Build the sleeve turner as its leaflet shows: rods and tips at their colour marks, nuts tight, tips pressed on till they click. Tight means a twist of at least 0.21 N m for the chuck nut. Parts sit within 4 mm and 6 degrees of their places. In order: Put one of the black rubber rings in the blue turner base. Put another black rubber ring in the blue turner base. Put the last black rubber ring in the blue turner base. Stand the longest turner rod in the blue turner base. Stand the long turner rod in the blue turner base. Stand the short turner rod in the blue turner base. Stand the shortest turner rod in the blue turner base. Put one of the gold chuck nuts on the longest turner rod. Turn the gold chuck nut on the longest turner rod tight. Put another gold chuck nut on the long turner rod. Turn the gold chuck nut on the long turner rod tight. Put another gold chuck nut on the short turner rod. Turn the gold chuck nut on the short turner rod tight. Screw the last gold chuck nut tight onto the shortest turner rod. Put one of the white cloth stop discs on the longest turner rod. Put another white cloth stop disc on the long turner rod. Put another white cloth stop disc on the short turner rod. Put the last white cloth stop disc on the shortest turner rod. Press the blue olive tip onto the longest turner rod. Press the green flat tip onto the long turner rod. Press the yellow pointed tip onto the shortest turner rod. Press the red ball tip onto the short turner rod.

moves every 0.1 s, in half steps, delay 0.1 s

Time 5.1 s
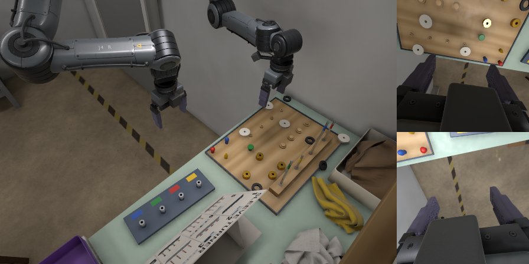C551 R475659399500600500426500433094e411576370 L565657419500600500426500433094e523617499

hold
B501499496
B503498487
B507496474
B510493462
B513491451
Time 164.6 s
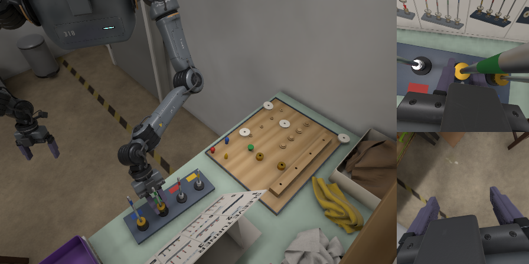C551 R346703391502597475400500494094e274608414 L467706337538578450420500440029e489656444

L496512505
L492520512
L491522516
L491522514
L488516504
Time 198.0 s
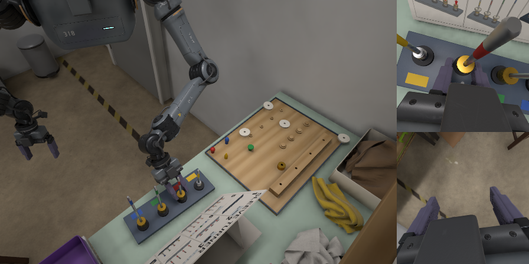C551 R345703391502597475400500494094e274608414 L482710353543578455428500431036e505655455

L509492490500470500500
L507494492500476500504
L502496494500484500500
L499498497501492498500
hold
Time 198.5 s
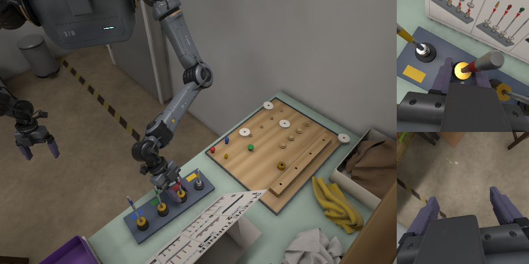C551 R346703391502597475400500494094e274608414 L483709351552578465445500417040e499655449

L500500500500500500497
L502500501500500500460
hold
hold
hold
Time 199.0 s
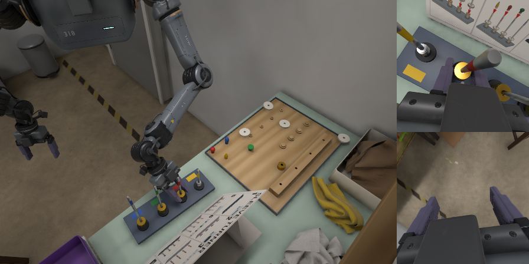C551 R346703391502597475400500494094e274608414 L483709351553578466445501416035e499654448

hold
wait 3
L500500500500508500500
L500500500500516500500
L501500498500522500500
L501500498500522500500
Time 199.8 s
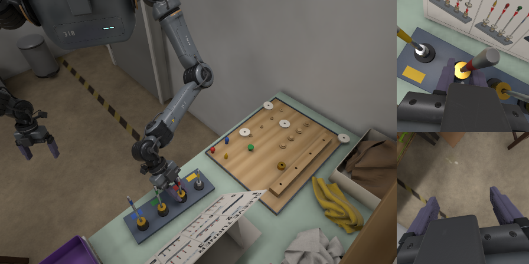C551 R345703391502597475400500494094e274608414 L483709351551578463441500419029e500654449

L503500499500514500500
L503500497500510500500
L503500497500508500500
L501500498500500500500
hold
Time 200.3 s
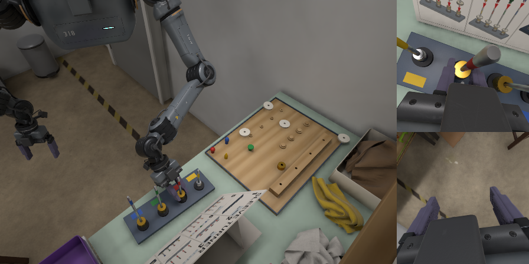C551 R345703391502597475400500494094e274608414 L483709351546578457432500427029e502655452

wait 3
L501500498500500500500
L501500498500504500500
L501498498500508500500
L501498498500510500500
hold
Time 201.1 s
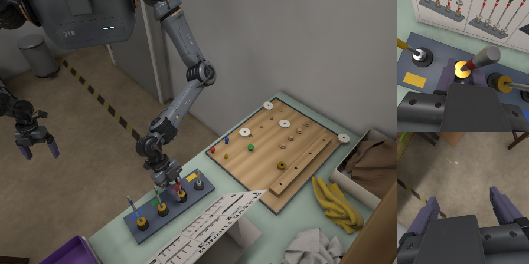C551 R345703391502597475400500494094e274608414 L483709351545578457431500428029e502655453

hold
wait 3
L501498498500502500514
hold
hold
hold
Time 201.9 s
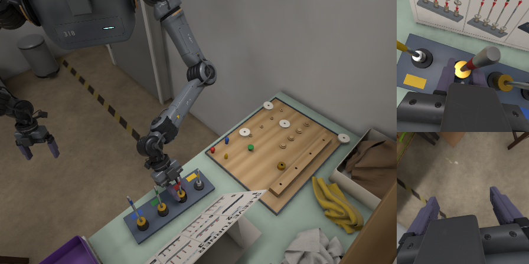C551 R345703391502597475400500494094e274608414 L483709351544578456430500429029e503655453

hold
hold
hold
L494494506
L487486513
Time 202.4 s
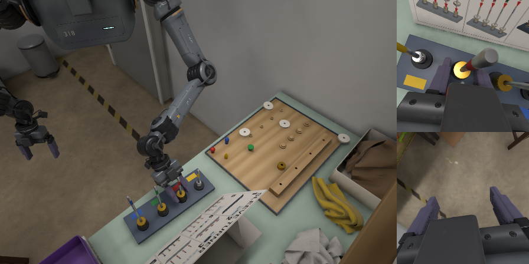C551 R345703391502597475400500494094e274608414 L483708350544578456429500430043e503655453

L480472523
L473462531
L483462539
L500472544
L530484548
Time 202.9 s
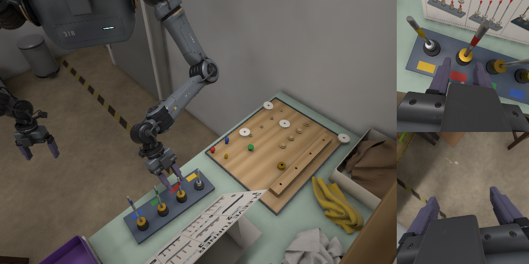C551 R345703391502597475400500494094e274608414 L478700359544578455429500430043e505655457

L558496553
L577502561
L584504566500502500500
L587504562
L591504555
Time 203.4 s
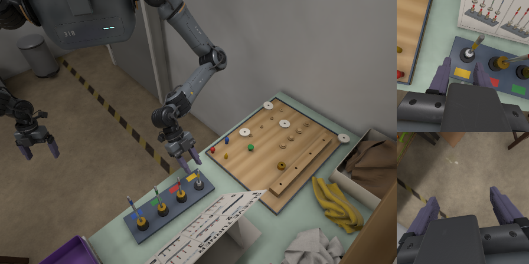C551 R346703391502597475400500494094e274608414 L494699373544578455428500430043e515655476

L594504548
L596504542e498498575
L601506533e491500560
L606504524499502497500e483506545
L606506522e485506533
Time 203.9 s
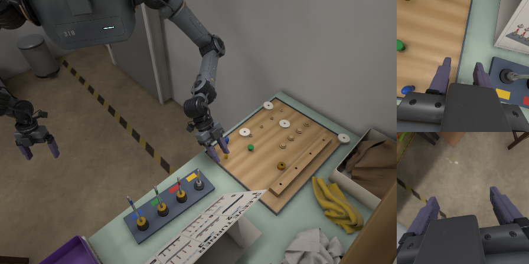C551 R346703391502597475400500494094e274608414 L520700385543578455428500431043e515655498

L605504520500500500500e492502516
L608504512e501498503
L606506505500500500500e511494493
L604502505e519488487
L601498506
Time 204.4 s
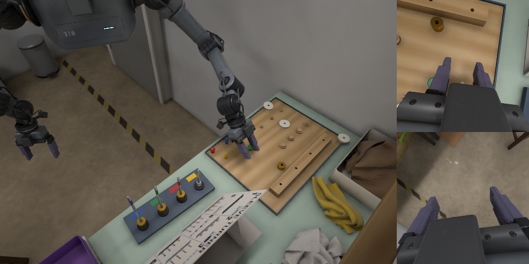C551 R345703391502597475400500494094e274608414 L553702389543578454427500431043e513656502

L589500506500502500500
L572500505
L549500504
L529500501
L514502502
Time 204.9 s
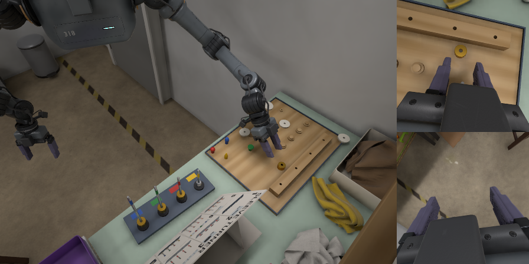C551 R346703391502597475400500494094e274608414 L572702390543578454427500432043e518652498

hold
L500500500
hold
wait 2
L503506497
L509516492
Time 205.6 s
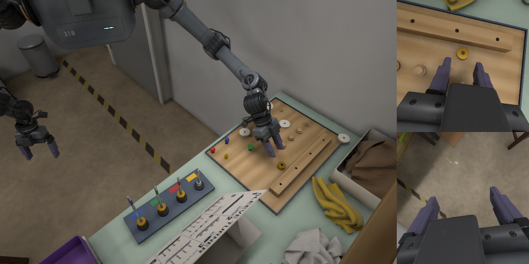C551 R346703391502597475400500494094e274608414 L574702390543578454427500432043e519652498

L518528483
L525540475
L526544473
L523540476
L516530482
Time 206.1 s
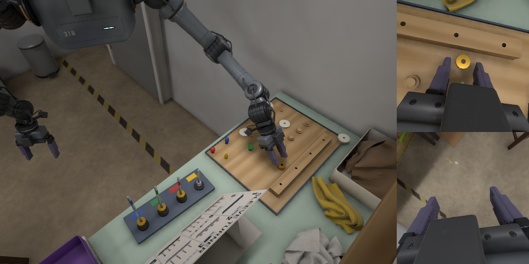C551 R346703391502597475400500494094e274608414 L578709386543578454427500432043e520652491

L511520487
L506510496501500498500
hold
hold
L500500500500500500460
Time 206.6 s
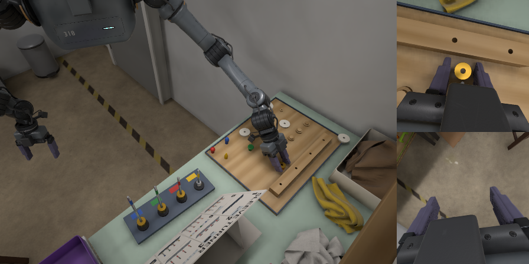C551 R346703391502597475400500494094e274608414 L581715382543578454427501432043e520652486

L501500498500500500460
L500500500500500500460
L500500500500500500464
hold
L500500500
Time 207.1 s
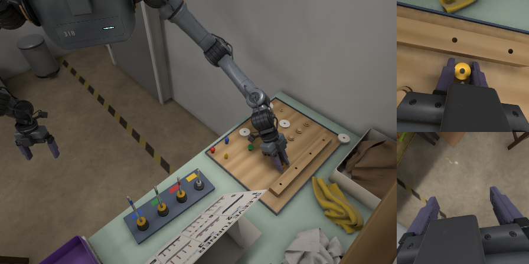C551 R345703391502597475400500494094e274608414 L581715382543578454427501432030e520652486

hold
hold
L500490500
L498478499
L492460497
L483448494
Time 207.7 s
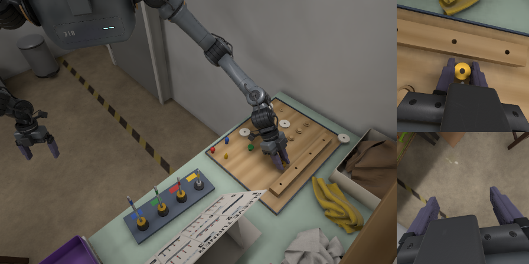C551 R345703391502597475400500494094e274608414 L581712382543578454427501432030e520652486

L463446490500502500500
L440454484e494506511
L419462477499502502500e488512504
L406466471499504502500
L402466472500504500500
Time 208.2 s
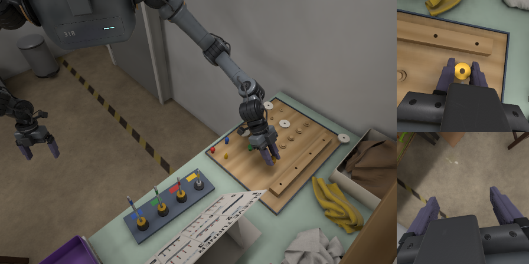C551 R346703391502597475400500494094e274608414 L566699378542578453426500433030e518653489

L401468474500504500500
L401468476500504500500
L399468475500504500500
L401466474500504500500
L402466472500504500500
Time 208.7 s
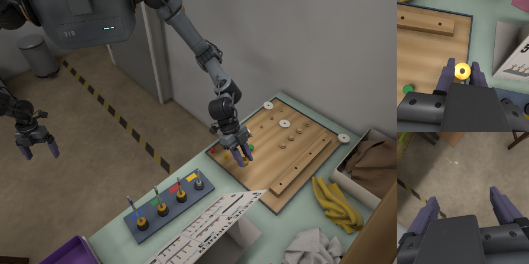C551 R346703391502597475400500494094e274608414 L538690372541578452423500436030e511659486

L404470472500504500500
L406472473
L406472473500504500500
L409474474
L423484479499504502500
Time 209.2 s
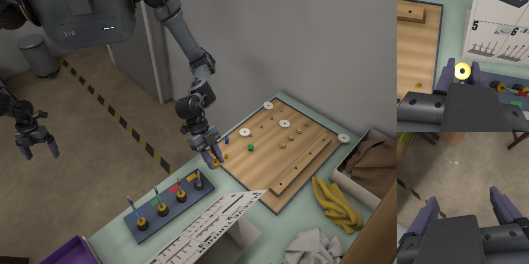C551 R345703391502597475400500494094e274608414 L514682365539577450421501439030e503663477

L440494484
L463504492
L482512496
L494510500
hold
